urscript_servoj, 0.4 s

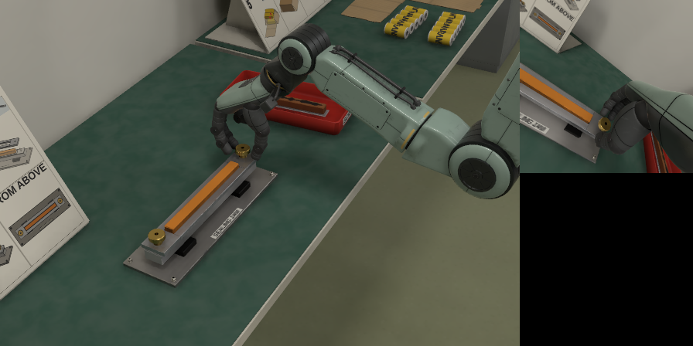R joints -13 10 103 1 -75 -2, 618 144 923, 0 0 -100, 97 26 0, 37, tips 19 28 148, 31 84 150, 8 85 150, -13 48 80. Torso joints 740. Camera -263 870 1737, 60 -52 -61, -68 -74 -4
servoj([-0.2191, 0.1669, 1.7917, 0.0235, -1.3159, -0.0434])
rq_move(173)
set_thumb([0.019, 0.028, 0.148])
set_index([0.031, 0.084, 0.150])
set_middle([0.008, 0.085, 0.150])
set_ring([-0.013, 0.048, 0.080])
set_torso([0.740])

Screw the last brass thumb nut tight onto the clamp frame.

servoj([-0.1135, 0.2157, 1.7232, 0.3271, -1.3783, -0.5182])
rq_move(177)
set_thumb([0.019, 0.029, 0.148])
set_index([0.031, 0.083, 0.150])
set_middle([0.008, 0.083, 0.150])
set_ring([-0.013, 0.048, 0.079])
